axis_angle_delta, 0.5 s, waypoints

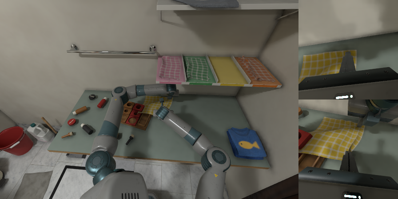R 594 373 18, 46 43 -78, 70 -71 2, 2. L 750 468 18, 37 36 -86, 71 -71 1, 0. Base. Camera 107 -87 834, 44 56 -71, 77 -63 -3

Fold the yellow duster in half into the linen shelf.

right position: -0.2 0.2 -0.3; rotation: 0.05 0.90 0.44 0.5; gripper: 0.1
left position: -0.4 0.4 0.5; rotation: 0.68 0.50 0.54 1.7; gripper: 5.4
base: 0.0 0.0 0.0
